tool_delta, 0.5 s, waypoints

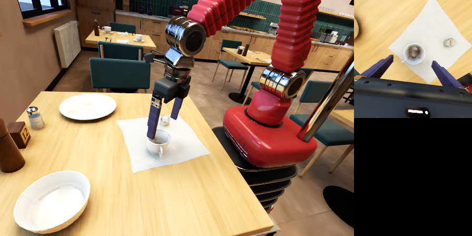R 5 329 461, -9 100 4, 49 0 87, 128. Camera 462, 8 54 84, 99 -15 0

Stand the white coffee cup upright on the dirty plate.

R504505506500501503500
